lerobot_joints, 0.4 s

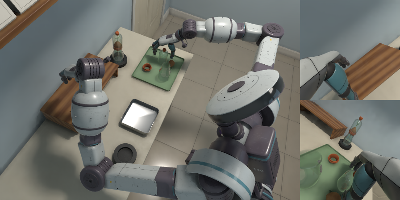R joints 17 92 15 118 78 -50 19, 647 -458 72, 0 0 -100, 97 26 0, 88, tips 21 4 153, 30 113 155, 6 112 154. L joints 99 22 -30 105 35 -115 37, 803 120 252, 0 0 -100, -100 0 0, 119, tips 21 14 152, 30 -130 154, 6 -130 154. Torso joints 290. Base. Camera 270 522 1130, 21 -50 -84, -85 -52 9
{"right_j1.pos": 17.0, "right_j2.pos": 91.8, "right_j3.pos": 14.6, "right_j4.pos": 118.5, "right_j5.pos": 78.4, "right_j6.pos": -50.0, "right_j7.pos": 18.5, "right_grip.pos": 74, "right_thumb_x.pos": 21.2, "right_thumb_y.pos": 3.6, "right_thumb_z.pos": 153.1, "right_index_x.pos": 29.8, "right_index_y.pos": 112.6, "right_index_z.pos": 154.7, "right_middle_x.pos": 5.8, "right_middle_y.pos": 112.3, "right_middle_z.pos": 154.5, "left_j1.pos": 98.8, "left_j2.pos": 22.1, "left_j3.pos": -30.2, "left_j4.pos": 105.5, "left_j5.pos": 34.5, "left_j6.pos": -115.2, "left_j7.pos": 37.4, "left_grip.pos": 100, "left_thumb_x.pos": 21.5, "left_thumb_y.pos": 13.5, "left_thumb_z.pos": 151.9, "left_index_x.pos": 29.9, "left_index_y.pos": -129.6, "left_index_z.pos": 153.6, "left_middle_x.pos": 5.8, "left_middle_y.pos": -130.1, "left_middle_z.pos": 154.5, "t1.pos": 289.8, "forward.pos": 0.0, "left.pos": 0.0, "turn_left.pos": 0.0}

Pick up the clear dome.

{"right_j1.pos": 17.0, "right_j2.pos": 91.8, "right_j3.pos": 14.6, "right_j4.pos": 118.5, "right_j5.pos": 78.4, "right_j6.pos": -50.0, "right_j7.pos": 18.5, "right_grip.pos": 61, "right_thumb_x.pos": 21.3, "right_thumb_y.pos": 12.8, "right_thumb_z.pos": 153.1, "right_index_x.pos": 29.8, "right_index_y.pos": 104.5, "right_index_z.pos": 154.7, "right_middle_x.pos": 5.9, "right_middle_y.pos": 103.6, "right_middle_z.pos": 154.5, "left_j1.pos": 98.8, "left_j2.pos": 22.1, "left_j3.pos": -30.2, "left_j4.pos": 105.5, "left_j5.pos": 34.5, "left_j6.pos": -115.2, "left_j7.pos": 37.4, "left_grip.pos": 100, "left_thumb_x.pos": 21.5, "left_thumb_y.pos": 13.5, "left_thumb_z.pos": 151.9, "left_index_x.pos": 29.9, "left_index_y.pos": -129.6, "left_index_z.pos": 153.6, "left_middle_x.pos": 5.8, "left_middle_y.pos": -130.1, "left_middle_z.pos": 154.5, "t1.pos": 289.8, "forward.pos": 0.0, "left.pos": 0.0, "turn_left.pos": 0.0}
